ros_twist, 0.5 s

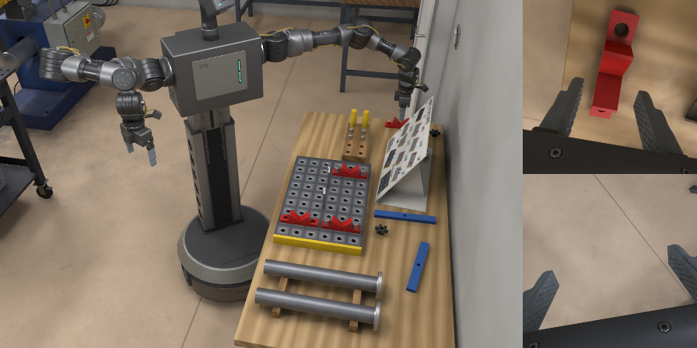R 376 -383 1172, 0 0 -100, 90 45 0, 110. L 246 807 920, 0 0 -100, 82 -58 0, 51. Base. Camera 1838 -527 2238, -72 28 -64, 39 92 -3

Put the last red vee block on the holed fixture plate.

right_twist: {linear: {x: 0.000, y: 0.000, z: 0.000}, angular: {x: 0.00, y: 0.00, z: 0.00}}
right_gripper: {position: 0.110}
left_twist: {linear: {x: 0.003, y: 0.002, z: -0.078}, angular: {x: 0.00, y: 0.00, z: 0.00}}
left_gripper: {position: 0.051}
cmd_vel: {linear: {x: 0.000, y: 0.000}, angular: {z: 0.000}}
